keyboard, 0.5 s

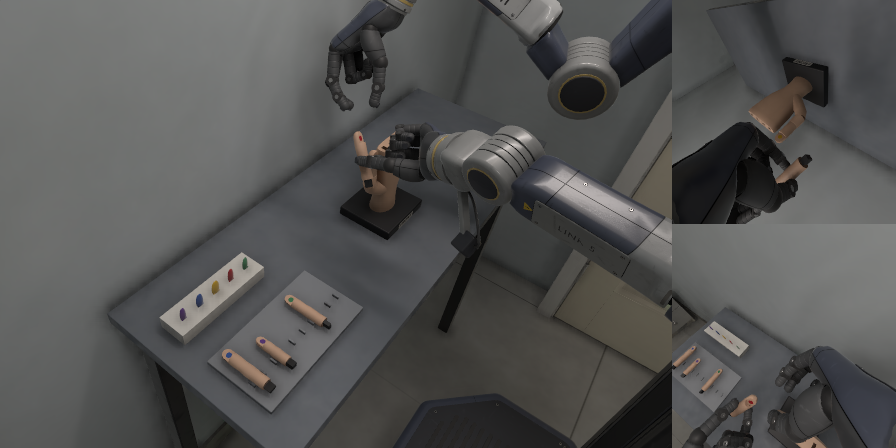R 68 384 666, 17 84 -52, -85 38 35, 30, tips 15 24 125, 24 69 125, 6 69 125, -10 40 66, -21 39 59. L 86 444 598, -88 29 39, -48 -44 -76, 4, tips 15 -33 124, 15 -61 126, 7 -44 68, -10 -41 61, -22 -40 54. Base. Camera 650, 6 69 72, 100 -9 0

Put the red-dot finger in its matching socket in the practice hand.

R> a5 s8 k6 q1 l2 L> d1 r3 w7 i1 j2 x4
